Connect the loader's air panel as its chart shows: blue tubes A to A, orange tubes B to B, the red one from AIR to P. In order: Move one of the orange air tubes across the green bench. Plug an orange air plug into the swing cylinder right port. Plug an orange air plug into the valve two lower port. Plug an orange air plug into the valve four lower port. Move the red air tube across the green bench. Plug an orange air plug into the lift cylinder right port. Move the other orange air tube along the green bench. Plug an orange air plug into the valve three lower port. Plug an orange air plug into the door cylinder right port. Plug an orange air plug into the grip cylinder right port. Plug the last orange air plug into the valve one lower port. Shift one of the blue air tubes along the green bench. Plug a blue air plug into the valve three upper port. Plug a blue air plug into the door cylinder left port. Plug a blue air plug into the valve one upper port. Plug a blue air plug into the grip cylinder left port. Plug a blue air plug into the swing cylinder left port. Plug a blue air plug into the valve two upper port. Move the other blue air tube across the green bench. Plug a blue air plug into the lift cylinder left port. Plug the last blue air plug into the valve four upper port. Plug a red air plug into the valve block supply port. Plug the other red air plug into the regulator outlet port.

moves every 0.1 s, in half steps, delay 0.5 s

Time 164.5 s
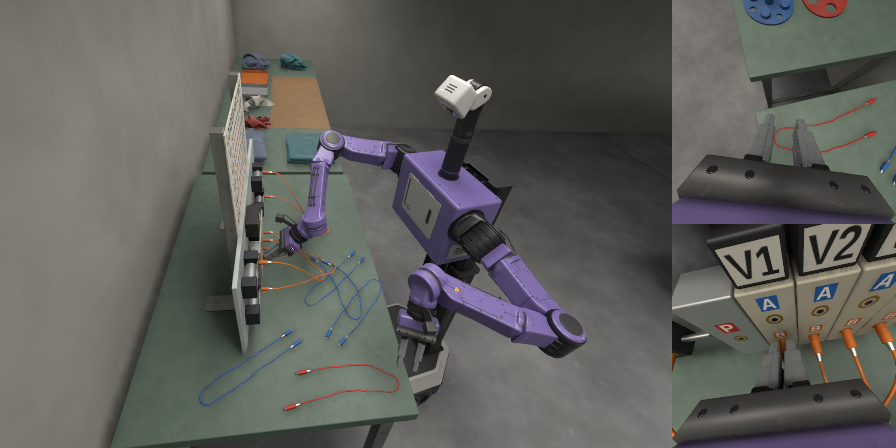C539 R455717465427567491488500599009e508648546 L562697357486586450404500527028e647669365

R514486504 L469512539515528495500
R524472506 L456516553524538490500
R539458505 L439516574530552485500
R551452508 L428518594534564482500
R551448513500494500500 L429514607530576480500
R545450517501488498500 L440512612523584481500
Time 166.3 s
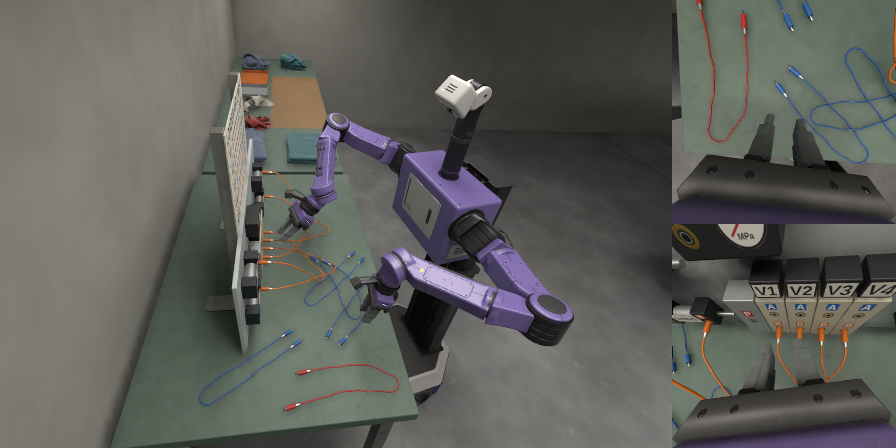C539 R466699473440576475462500592028e513639569 L538707400475597502510500600028e624648360

R536400565482428512500 L483534541497538497500
R525390575480438511500 L481544544498540495500
R511392578482448508500 L485548537497532497500
R501402574485456505500 L490548524499520497500
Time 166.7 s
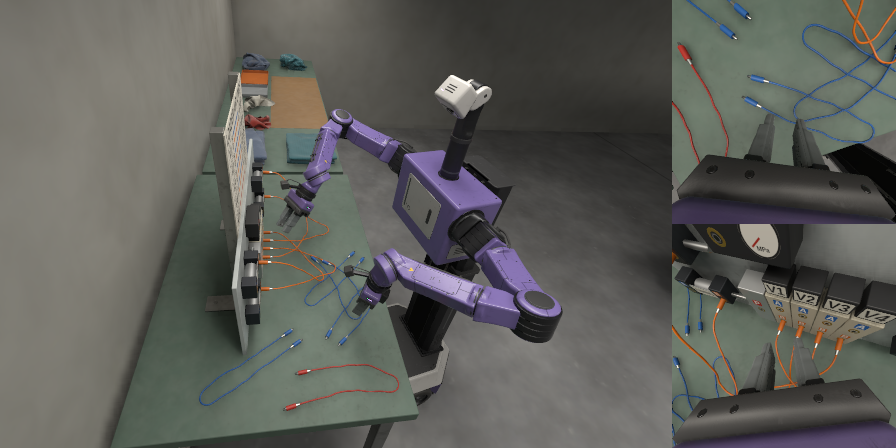C539 R469692477455579458432500574028e519640584 L534712409477597511542500591028e617645360

R497422559490466502500 L496532509
R496442542496476500500 L499518502
R497466523498486499500
hold
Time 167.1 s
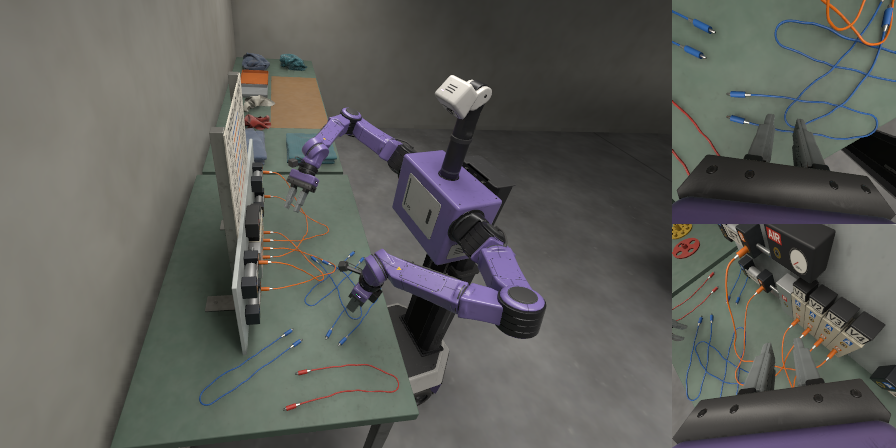C539 R475676487471571437409500542028e531645600 L531718415482597514561500579028e607644362

hold
hold
R502500501
hold
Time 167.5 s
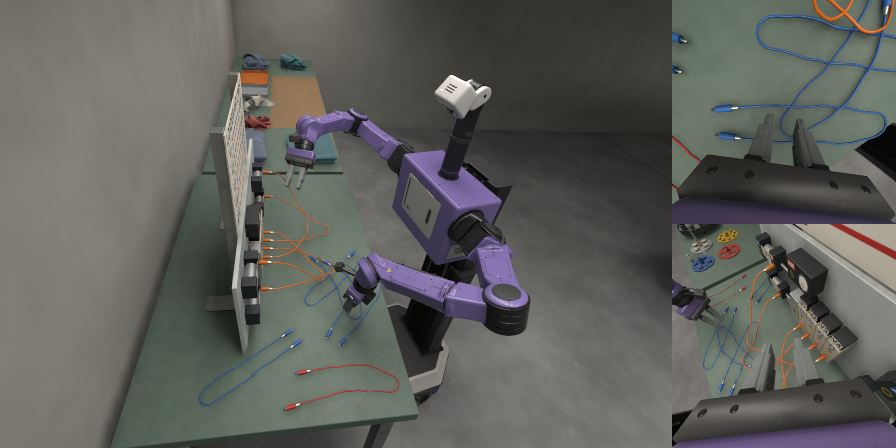C539 R475663496482567428403500525028e534646603 L530723417484597515566499575028e604645362

R499500508 L500508500500500500496
R495500522 L501522498500498500500
R491500548 L501538498500496500500
R489500578 L502546496500494500500
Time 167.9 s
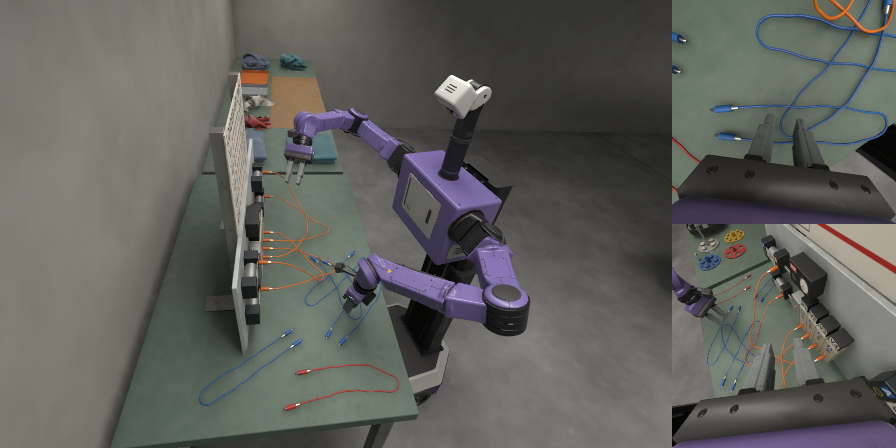C539 R475662497483567428403500523028e534646603 L530723417483597515566499575028e604645362

R486500607 L501548498500494500500
R483500629 L501544498
R481500638 L500532500
R482502631 L500518500
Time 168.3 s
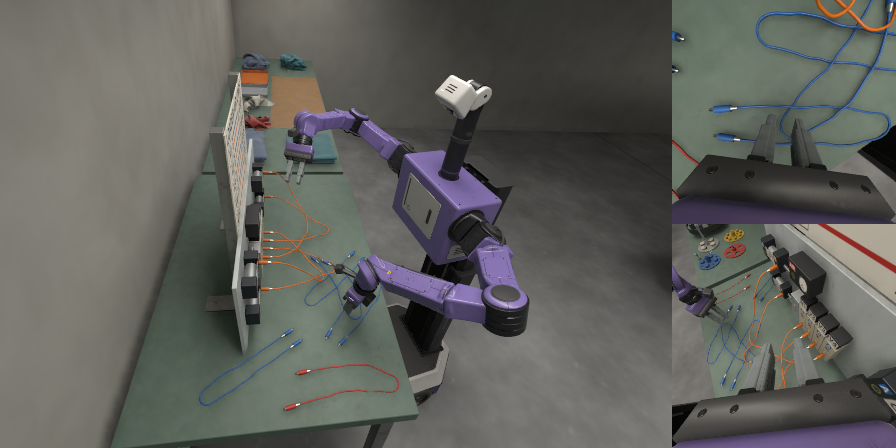C539 R474662500483567428403500523028e536647605 L530726417483597515565499576024e603646362

R485504609 L500508500499500502476
R489502582
R495500554
R497500527
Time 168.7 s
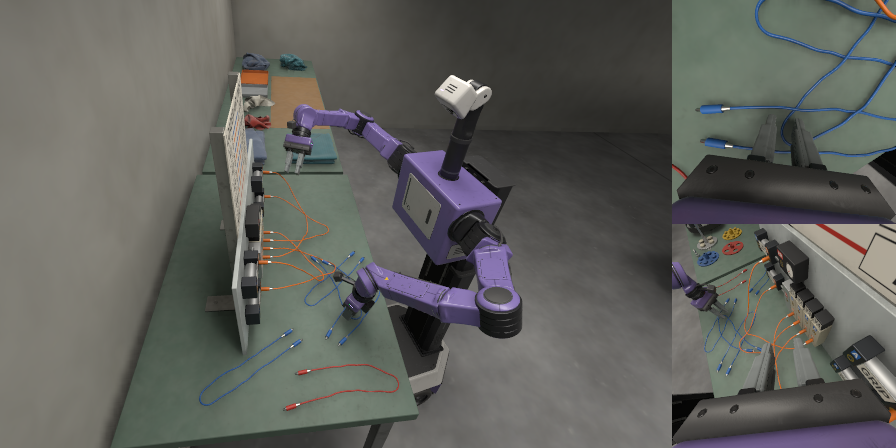C539 R472662519483567428403500523028e544652611 L530733417483597515563499578024e601647363

L501490498
L501472498
L500448500e519490497
L500430500502498501500
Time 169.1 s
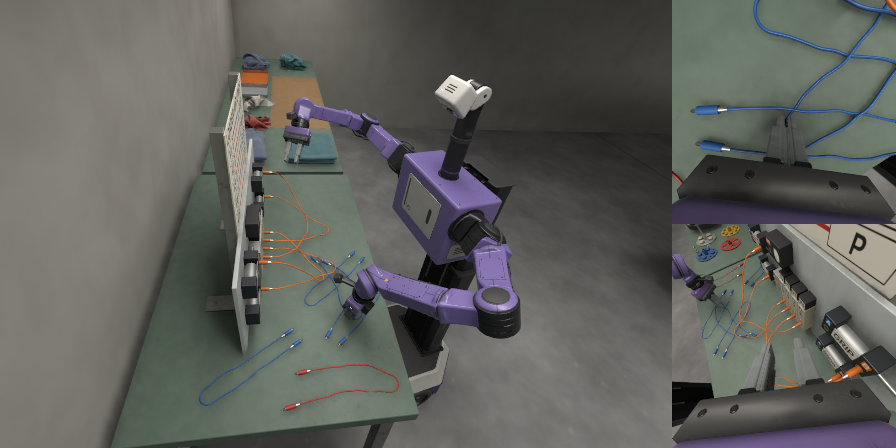C539 R470662535483567428403500523028e549656614 L530734417482597514563500578003e601648363

L498416504503498503500
L500408506505498504500
R500500500 L499396508506496507500
L502378512507496509500
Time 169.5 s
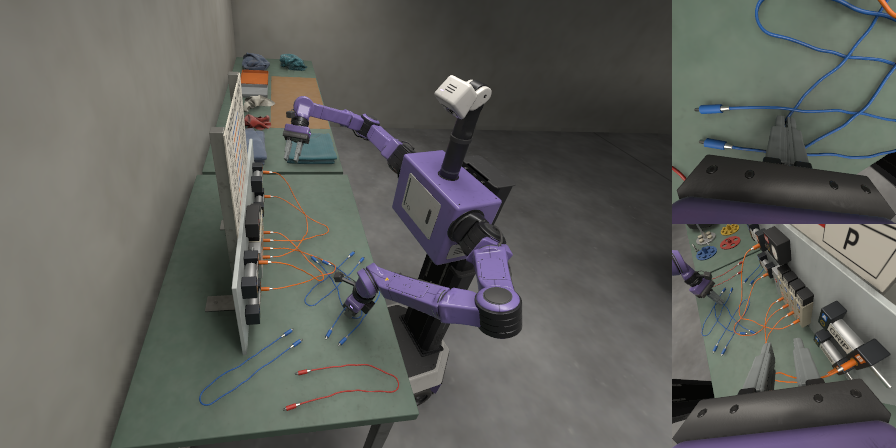C539 R469662536483567428403500523028e550656614 L530731417482597514563500578003e602647362

L503360514511494511500
L504348517510494513500
L504354517510494513500e539480501
L503370514508496512500
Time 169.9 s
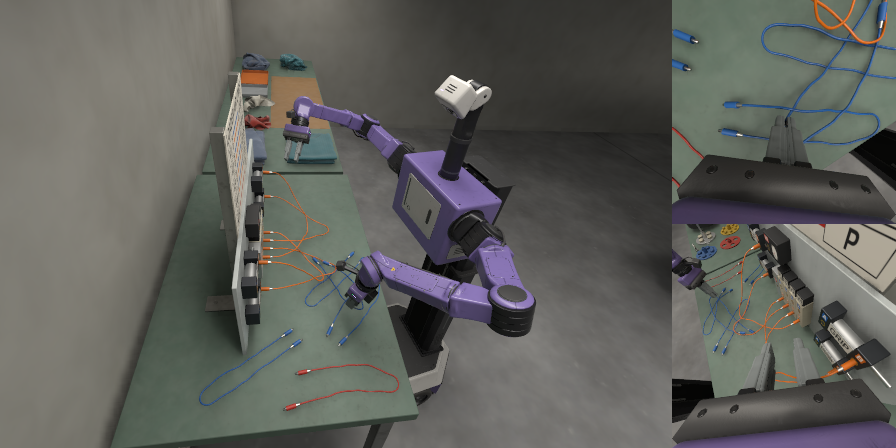C539 R470662536483567428403500523028e550656614 L530716417479597516562500579003e608644362

L502392512509496510500
L500412506
L500428504507498505500
L498434504504498506500
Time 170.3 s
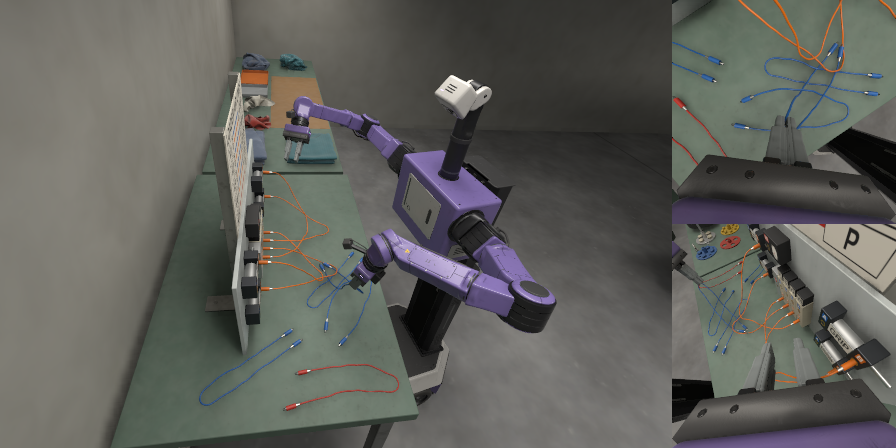C539 R470662536483567428403500523028e550656614 L531693420472594520559500581003e615639362

L498438504504498506500
L501438503504498506500
L502438501503498503500
L500436500505498504500
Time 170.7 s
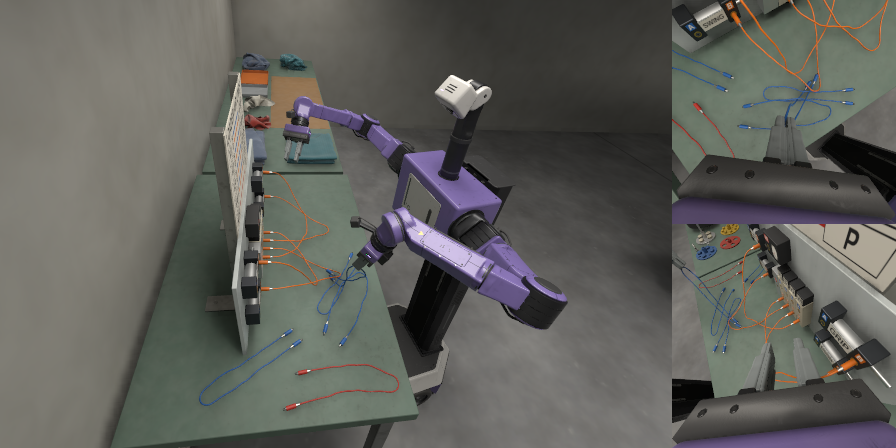C539 R470662536483567428403500523028e550656614 L531677421467592523558500582003e618637363

L497434501502498505500
L498430504504496506500
L499422502504496506500
L499408502505496509500
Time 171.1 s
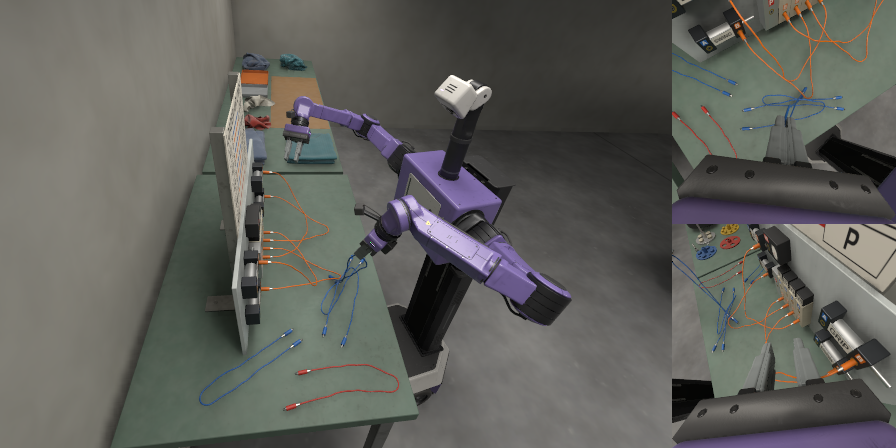C539 R470662536483567428403500523028e550656614 L531666422464590525556500583003e620634363

L497406501505498509500
L498416499504498506500
L498440499503498503500
hold
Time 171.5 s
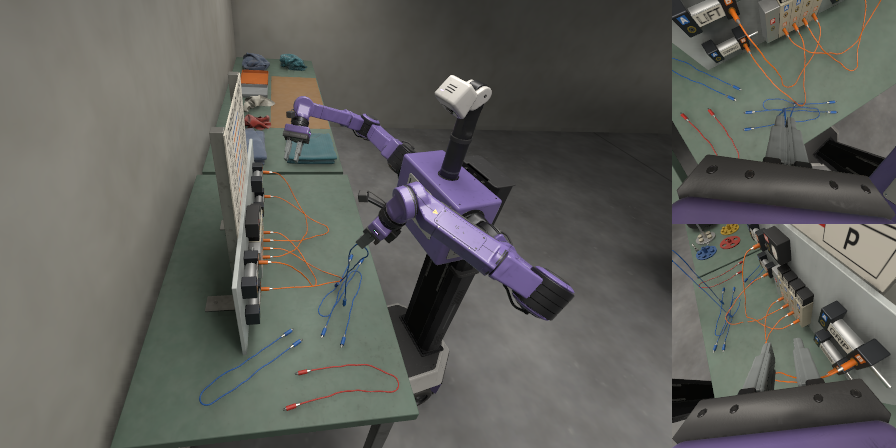C539 R469662536483567428403500523028e550656614 L531655422461588526555500584003e620631365

hold
L500496500
hold
hold
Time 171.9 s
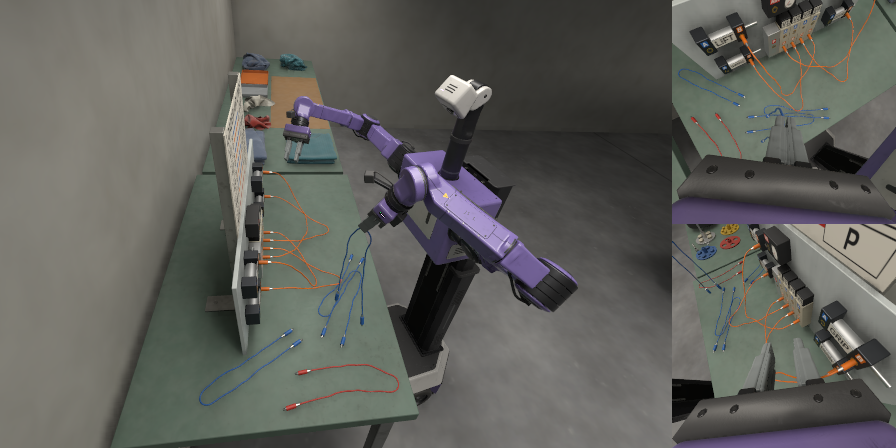C539 R470662536483567428403500523028e550656614 L531641422457586528554500584003e620627367

hold
hold
hold
hold
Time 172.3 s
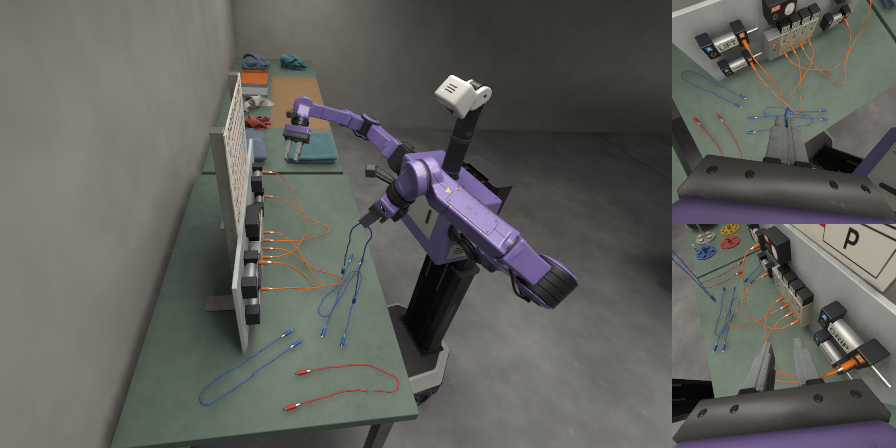C539 R470662536483567428403500523028e550656614 L531639422457586528553500585003e620626367

hold
hold
hold
hold
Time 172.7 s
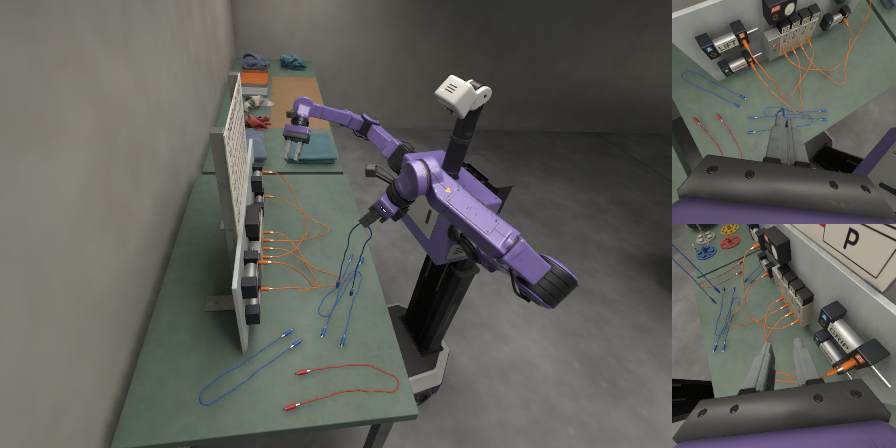C539 R469662536483567428403500523028e550656614 L530639422457586528553500585003e620626367

hold
hold
hold
hold
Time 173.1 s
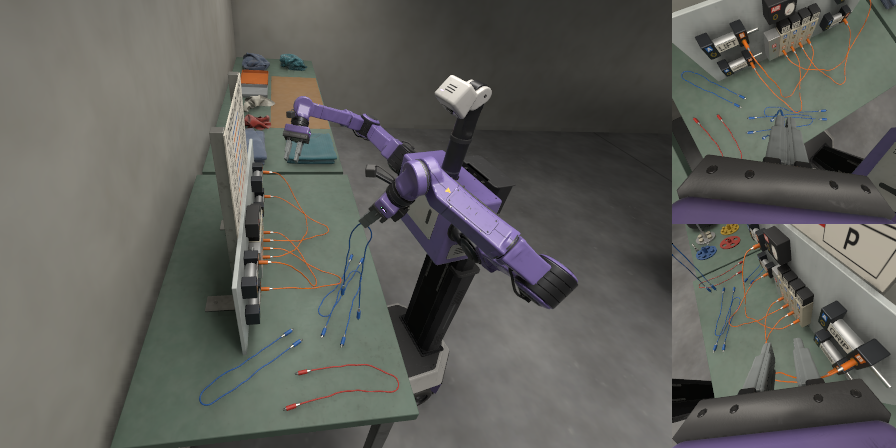C539 R470662536483567428403500523028e550656614 L531639422457586528553500585003e620626367

hold
hold
hold
hold
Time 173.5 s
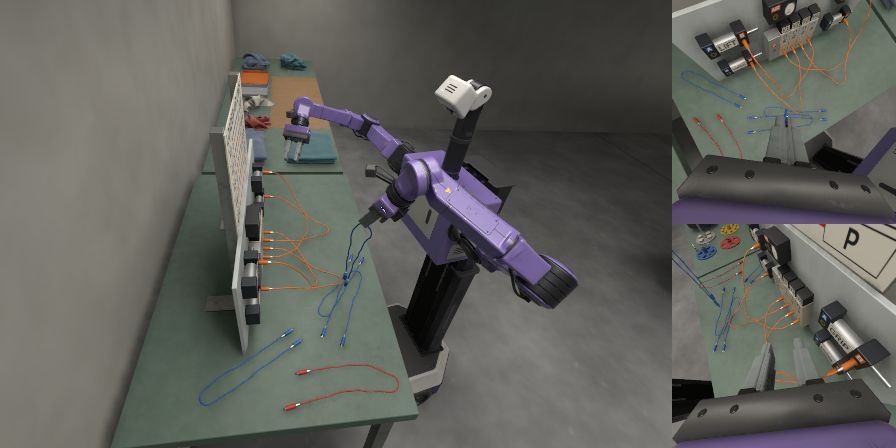C539 R470662536483567428403500523028e550656614 L531639422457586528553500585003e620626367

hold
hold
hold
hold
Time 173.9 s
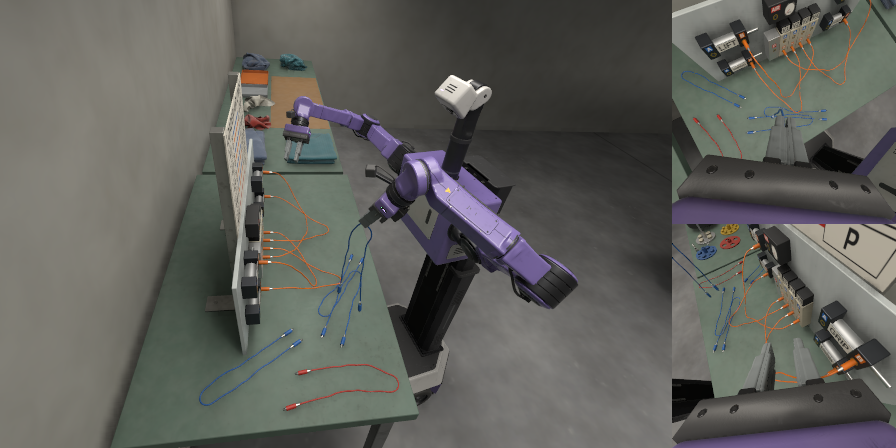C539 R470662536483567428403500523028e550656614 L531639422457586528553500585003e620626367

hold
hold
hold
hold
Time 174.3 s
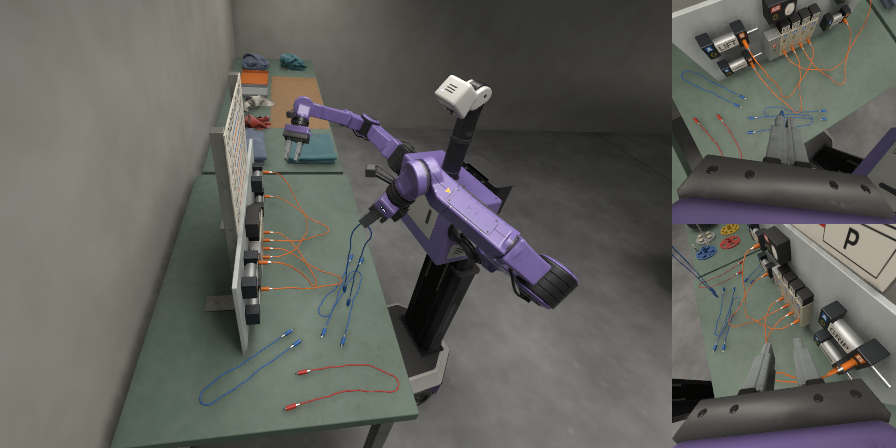C539 R470662536483567428403500523028e550656614 L531639422457586528553500585003e620626367

hold
hold
hold
hold
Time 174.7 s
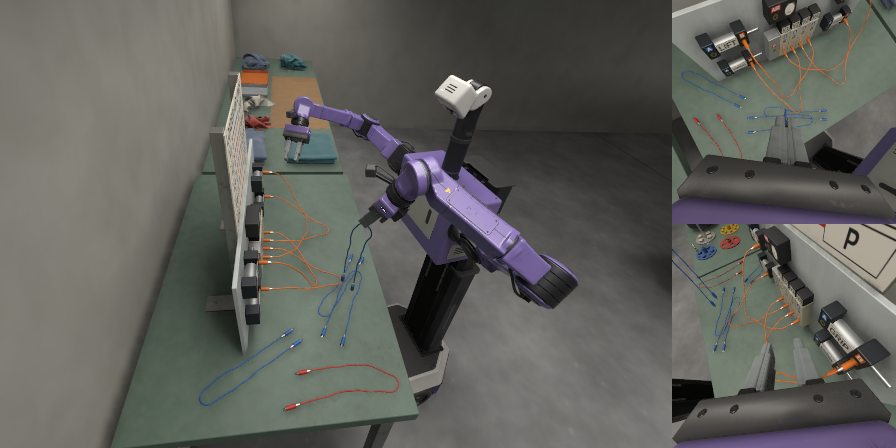C539 R470662536483567428403500523028e550656614 L531639422457586528553500585003e620626367

hold
hold
hold
hold
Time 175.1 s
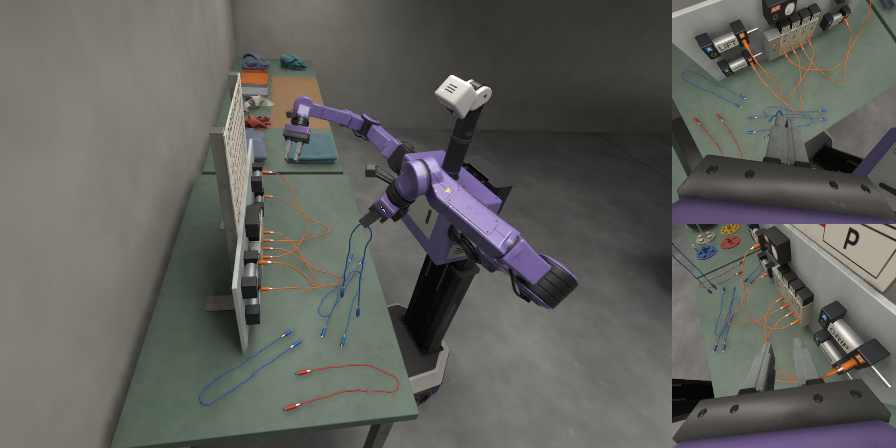C539 R470662536483567428403500523028e550656614 L531639422457586528553500585003e620626367

hold
hold
hold
hold
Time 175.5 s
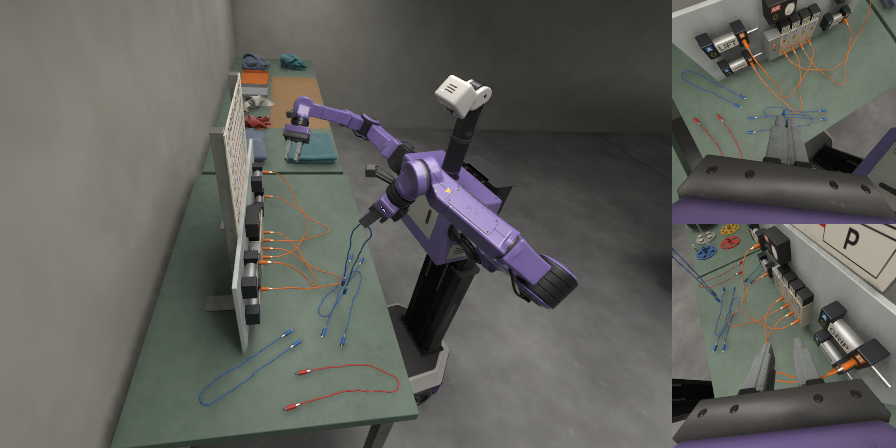C539 R470662536483567428403500523028e550656614 L531639422457586528553500585003e620626367

hold
hold
hold
hold
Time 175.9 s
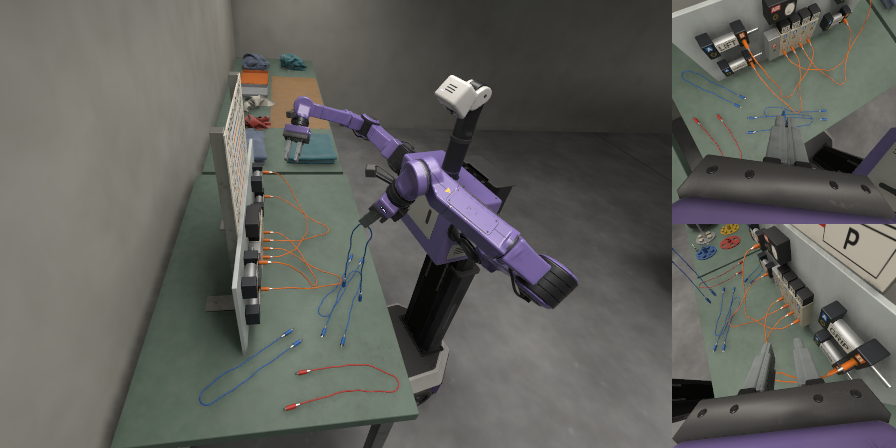C539 R470662536483567428403500523028e550656614 L531639422457586528553500585003e620626367

hold
hold
hold
hold
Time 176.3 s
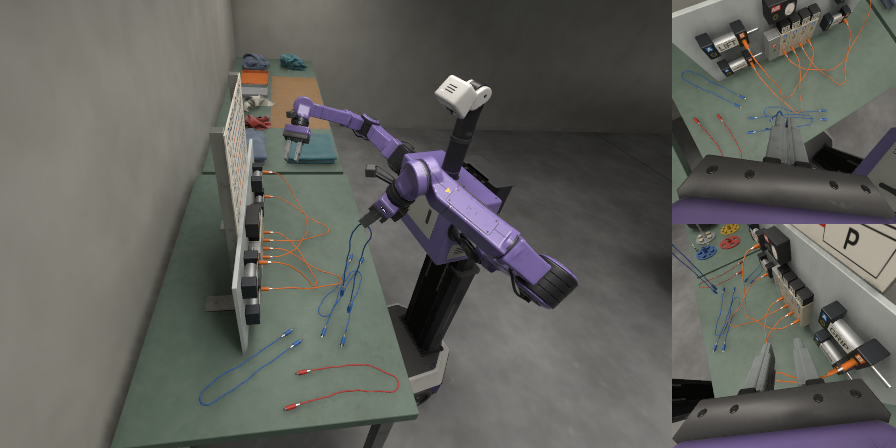C539 R470662536483567428403500523028e550656614 L531639422457586528553500585003e620626367

hold
hold
hold
hold
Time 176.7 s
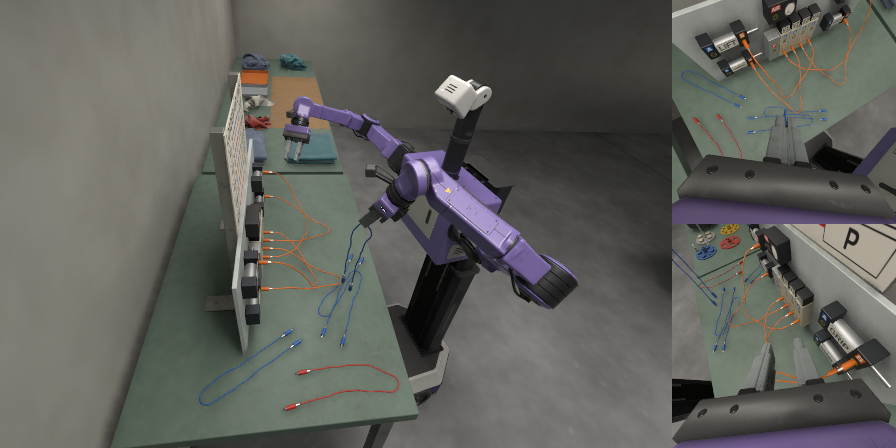C539 R470662536483567428403500523028e550656614 L531639422457586528553500585003e620626367

L498502516
L494504534498502499500
L494506552497502497500
L493506564497504497500e464470519
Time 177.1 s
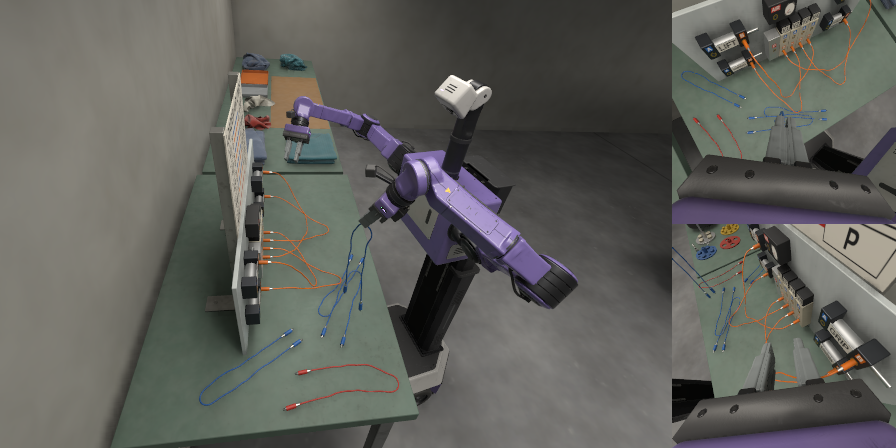C539 R470662536483567428403500523028e550656614 L531639422457586528553500585003e620626367

L489506578496504494500
L486508590496504494500
L483508603495504491500
L482508616495506491500
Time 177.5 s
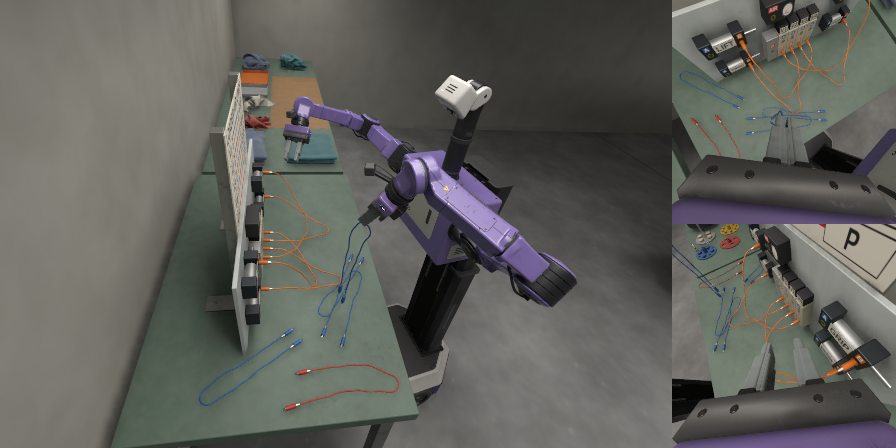C539 R470662536483567428403500523028e550656614 L530640426458586527554500584003e618624368

L479510628495506491500
L480514637495508491500
L479516643493508491500
L478516645494508489500
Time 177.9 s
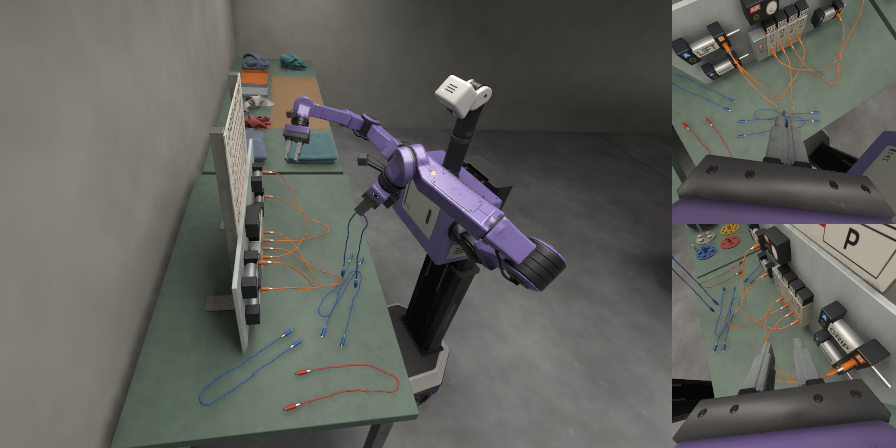C539 R470662536483567428403500523028e550656614 L528641440462589526556500583003e610616374

L477514649493506491500
L476512650493506491500
L478512647493506491500
L480514637495506491500
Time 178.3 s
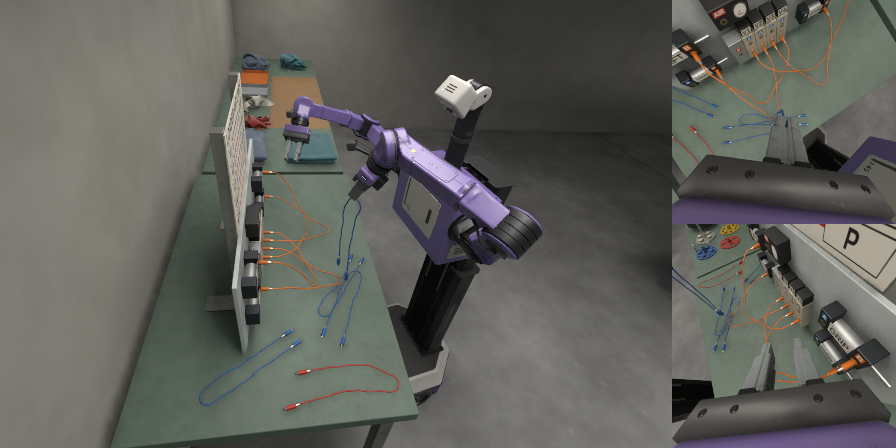C539 R470662536483567428403500523028e550656614 L524643461468592523559500581003e597606388

L481516622495504491500
L483518602494500493500
L487522577496496494500
L489528552496492494500
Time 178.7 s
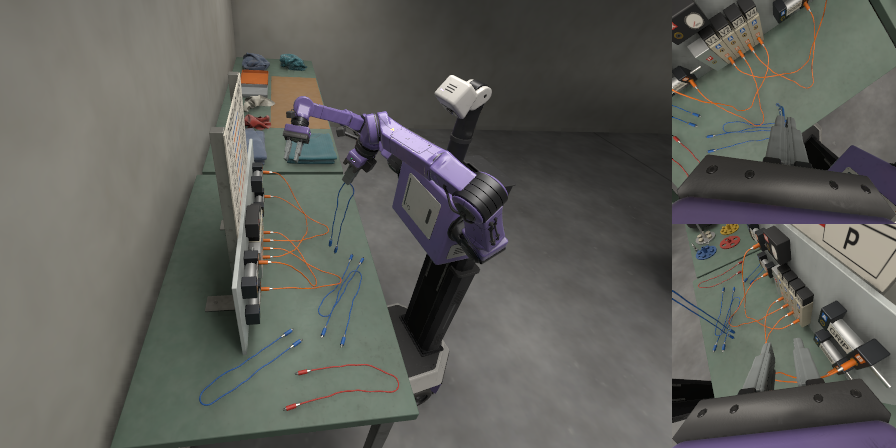C539 R469662536483567428403500523028e550656614 L520645486475595520562500579003e585600409

L493536521498488495500
L497544497497484497500
L503552467499480497500e502500479
L508560445498476499500e508496460
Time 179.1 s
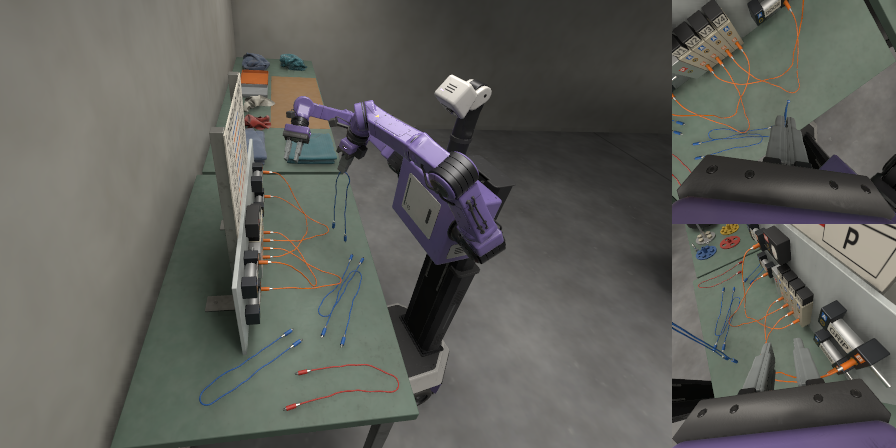C539 R469662536483567428403500523028e550656614 L518648504480597516562500578003e577601427

L511568422500472500500e515494443
L511574407500468500500
L510578394501466498500
L511584385499466497500
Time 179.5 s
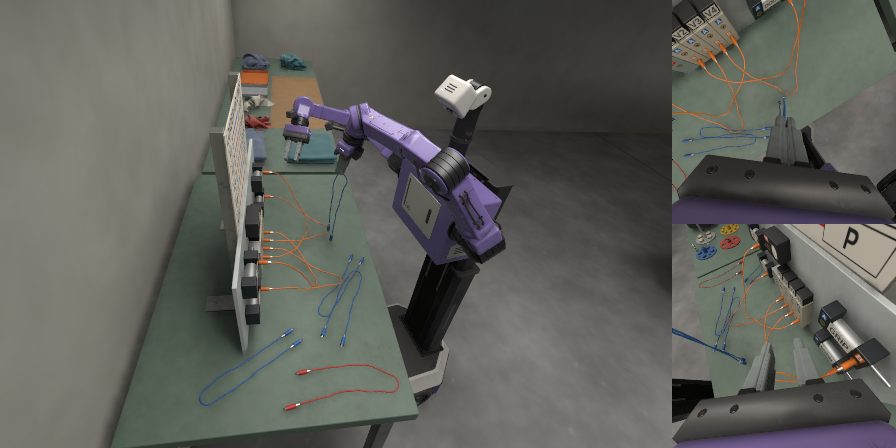C539 R469662536483567428403500523028e550656614 L517654506481597513557500582003e576601431

L514590384499466497500
L517594386498468499500
L519600387498470499500
L519604388500470500500
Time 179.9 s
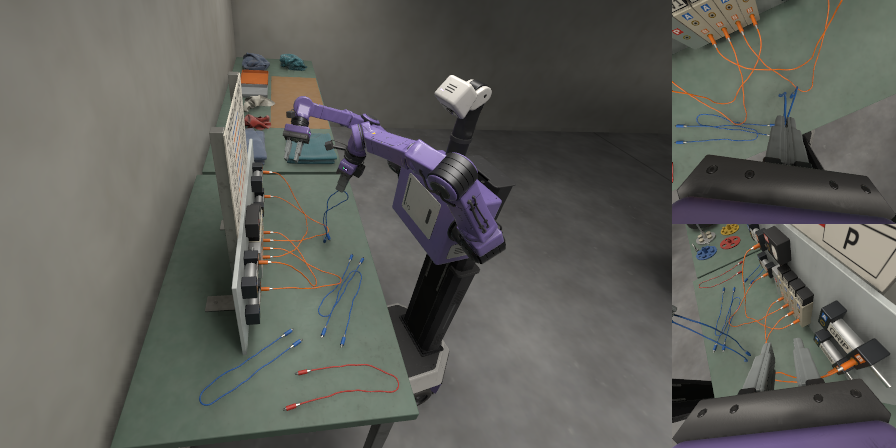C539 R470662536483567428403500523028e550656614 L519667492479597510541500591003e579600420

L518610395500472500500
L518614401500472500500
L517616407498476499500
L516616411498478499500
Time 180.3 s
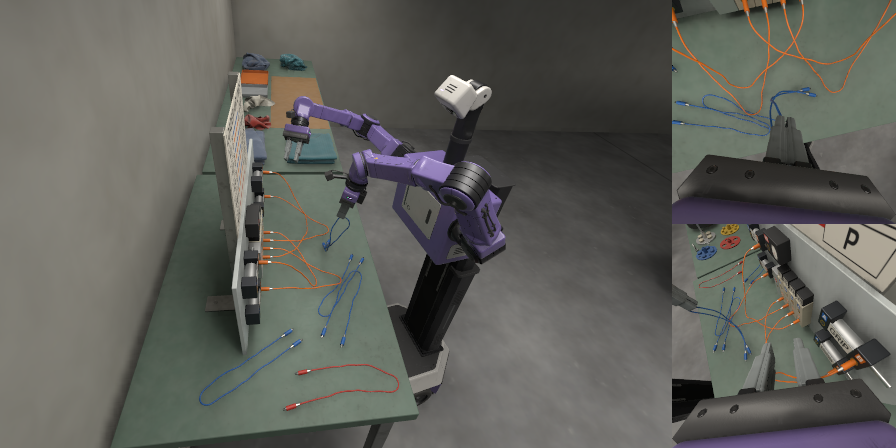C539 R469662536483567428403500523028e550656614 L521683473478597506523500597003e583600411

L515612417498480499500
L517606423500482500500
L515596428500486500500
L512586436499488502500
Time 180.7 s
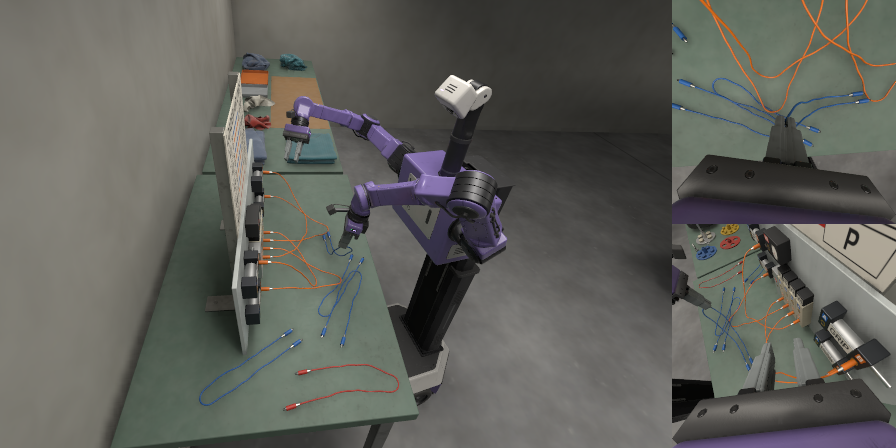C539 R470662536483567428403500523028e550656614 L524701456477597502507499600003e584602406

L510572446499490502500e471518512
L507562453e472518510
L505548461500494500500
L504538465
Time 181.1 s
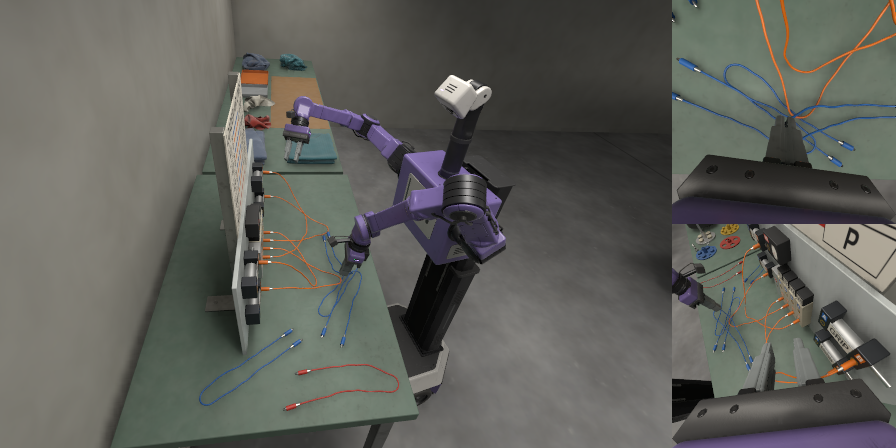C539 R469662536483567428403500523028e550656614 L526719443478597500497499600003e580604406

L504524476
hold
hold
hold
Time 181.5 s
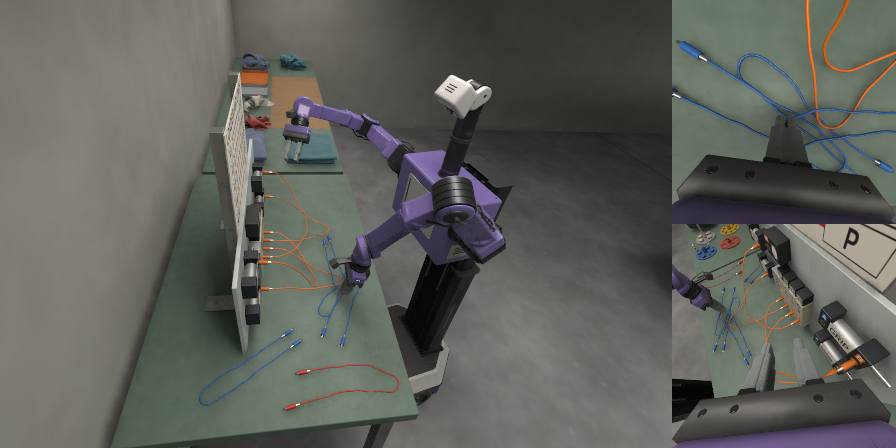C539 R469662536483567428403500523028e550656614 L528730435477597499492500600003e575607408

hold
R502504496503508499500 L500500500500500500526
R504512491507518499500 L500498500
R508522486512532496500 L502482501
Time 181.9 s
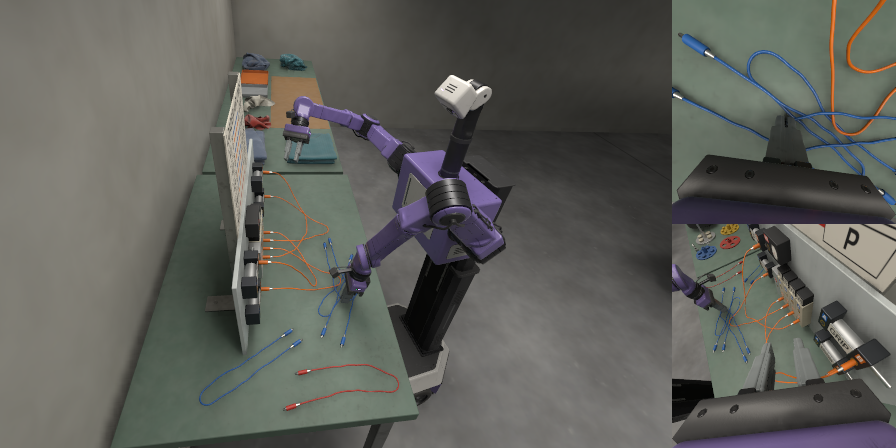C539 R469662536483567428403500523028e550656614 L528733432477597499491499600003e574608408

R512532481520546493500 L504462502
R513544479527562487500 L503442499
R516554476532572481500 L499428497499500502500
R518560473533580477500 L484422482499500508500
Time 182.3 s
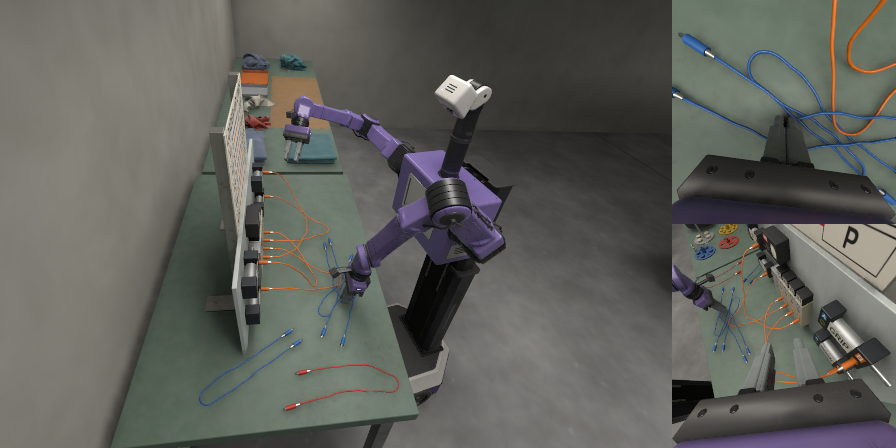C539 R470663536481568429404501526028e550656614 L528733432477597498491500600029e574608408

R519564471531584474500 L463420463498500516500
R519568469524586473500 L439420438497498527500
R521570465520588474500e432468454 L422418417496498535500e562488465
R524572463514590478500 L408416403496498542500e555492467
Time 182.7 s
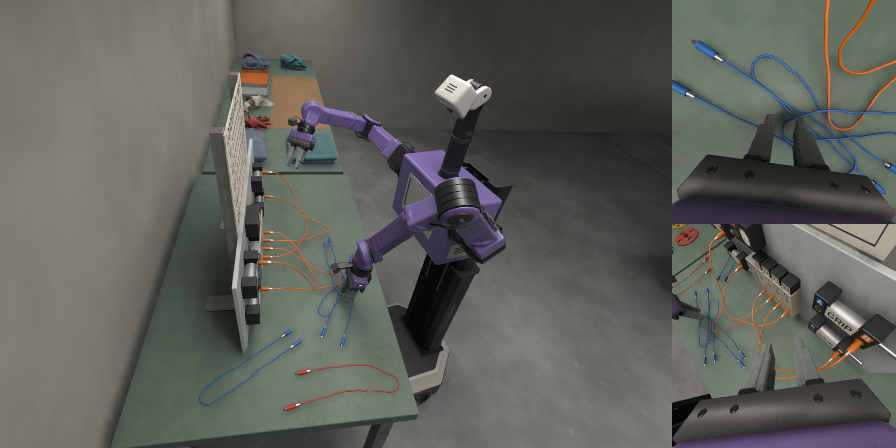C539 R471670533467579448416501554028e551657615 L528725432477597498491500600029e580605404

R528572460508592482500 L402414398494498545500e547496472
R533572453503594488500 L398412397494496545500e538498477
R539572449501594498518 L402412398494496545500e530504476
R543570444501594507500 L409416408494498541500
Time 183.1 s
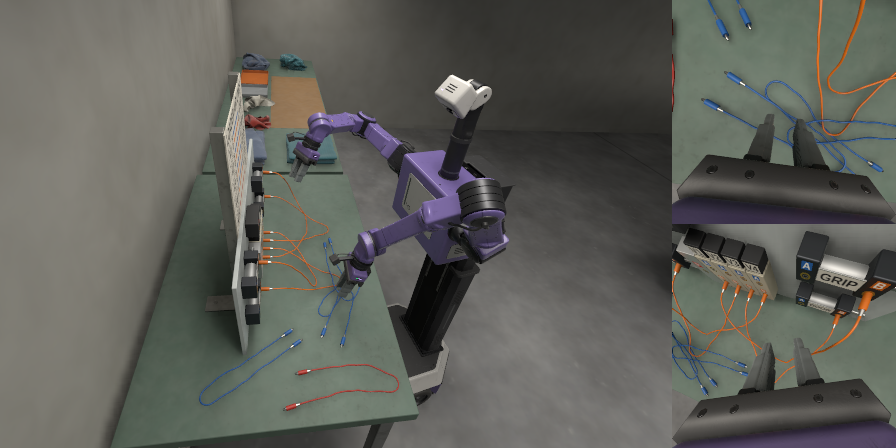C539 R474680530462589475446501584028e545653611 L522714425467594497490500600029e588602400

R549568440505594515500 L421426419495498537500
R557562437508592523500 L439444438497498529500
R562558435513590527500 L457460458498498521500
R563552433518586529500 L475476477
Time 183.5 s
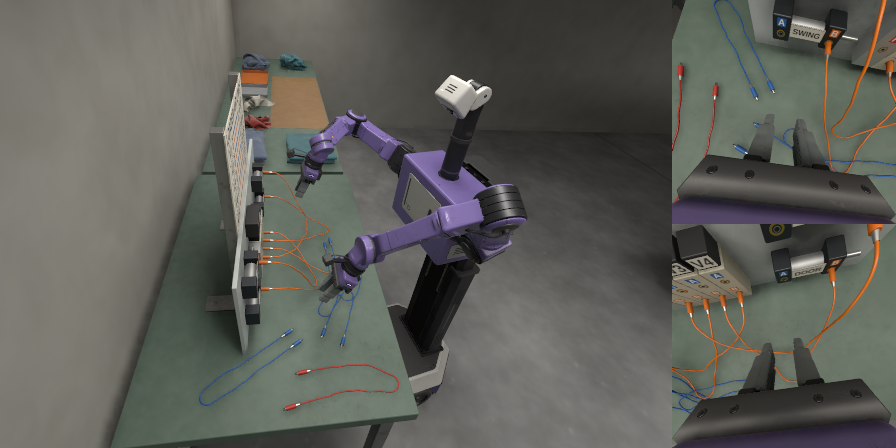C539 R480694523465594501502500600043e530647600 L504699407443582494489500599029e597602394

R564550436523582529500 L487486490499500508500
R560542440524574525500 L494494498498500504500
R557534448522564520500
R546524458520550515500
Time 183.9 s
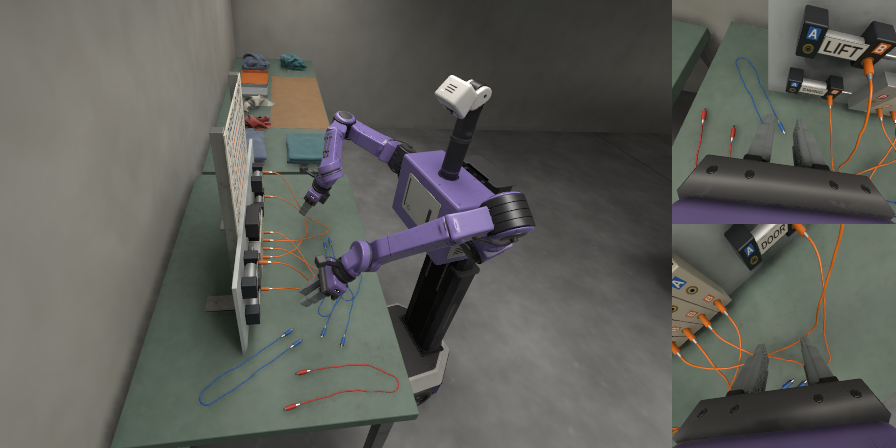C539 R490704514462589524552499585046e517644581 L493689396429570492488500599029e599604390

R537518470515536511500 L502500501
R529510477516526509500
R527504481518518510500e513486427
R523508481515518506500e515486433
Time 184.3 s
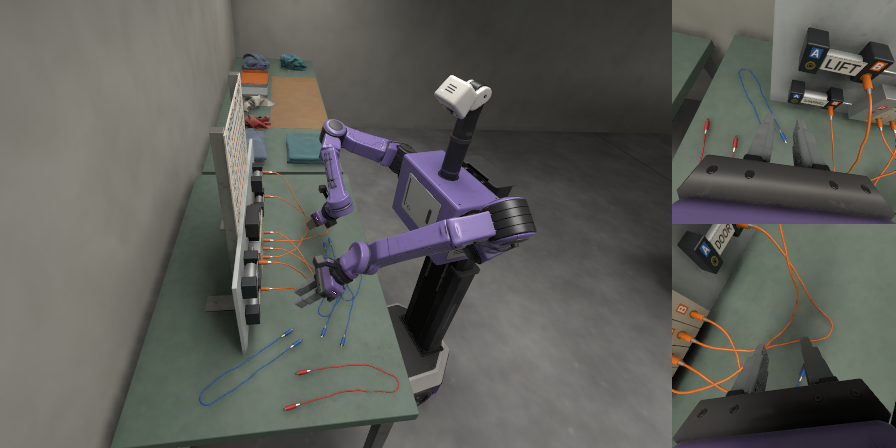C539 R500711504466578552584500555046e509643552 L491687394427568491488500599029e599605388

R521514481509522504500e512496446
R521532481504530502500e505524457
R520546483500536500500e499546465
R516554487500530500500
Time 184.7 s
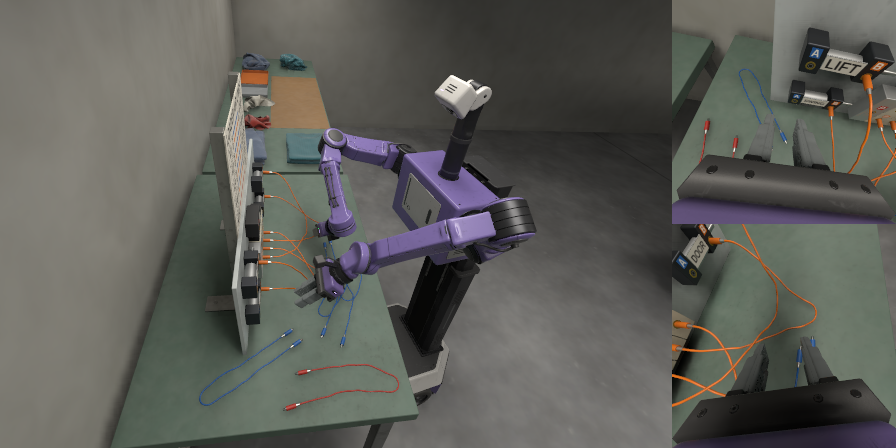C539 R506714499472571565592500539046e510643538 L491687395427568491488500599029e599605388

R510550491500520500500
R507534494500510500500
R505518498
R503506499498502499500
